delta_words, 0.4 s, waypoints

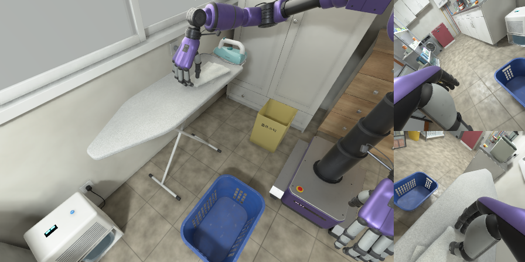R -28 668 1026, 16 96 21, -60 26 -76, 46, tips 26 46 218, 37 118 219, 7 118 219, -22 118 213, -48 122 191. L 586 800 215, 0 100 0, 62 0 78, 168, tips 26 18 216, 37 -182 218, 7 -183 219, -22 -184 213, -49 -181 180. Camera 1591, -1 75 66, 100 1 0

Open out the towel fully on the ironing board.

R left 2 up 77 away 27 cw 3t500500500i500500500m500500500r500500501l500500500 L right 0i500500500m500500500
